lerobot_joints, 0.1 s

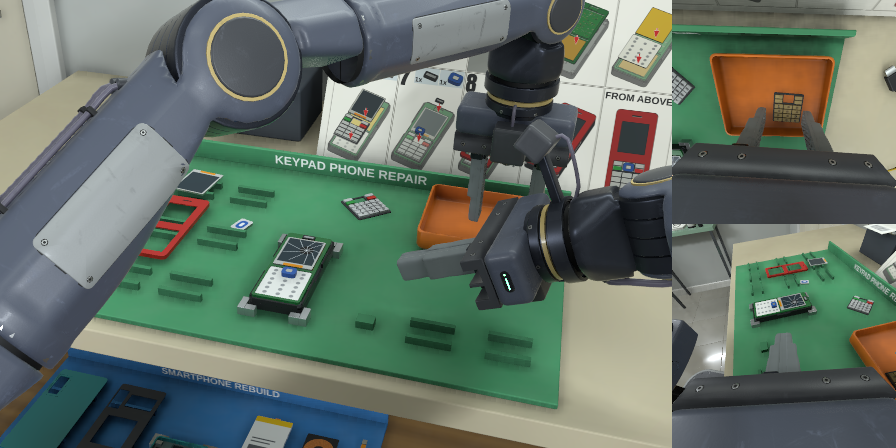R joints 3 53 30 80 25 55 80, 493 107 60, -21 86 -45, 97 24 0, 0. L joints -12 63 8 33 -26 91 38, 656 105 44, 0 0 -100, 35 -94 0, 46. Torso joints 405. Camera -16 -212 468, 66 53 -52, 64 -77 2
{"right_j1.pos": 2.6, "right_j2.pos": 52.7, "right_j3.pos": 29.9, "right_j4.pos": 80.5, "right_j5.pos": 25.1, "right_j6.pos": 54.5, "right_j7.pos": 80.2, "right_grip.pos": 0, "left_j1.pos": -11.9, "left_j2.pos": 62.5, "left_j3.pos": 8.3, "left_j4.pos": 32.5, "left_j5.pos": -26.5, "left_j6.pos": 90.7, "left_j7.pos": 37.6, "left_grip.pos": 42, "t1.pos": 405.0}

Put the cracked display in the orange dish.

{"right_j1.pos": 2.6, "right_j2.pos": 52.7, "right_j3.pos": 29.9, "right_j4.pos": 80.5, "right_j5.pos": 25.1, "right_j6.pos": 54.5, "right_j7.pos": 80.2, "right_grip.pos": 1, "left_j1.pos": -11.7, "left_j2.pos": 60.4, "left_j3.pos": 8.1, "left_j4.pos": 34.5, "left_j5.pos": -26.4, "left_j6.pos": 90.8, "left_j7.pos": 37.7, "left_grip.pos": 42, "t1.pos": 405.0}
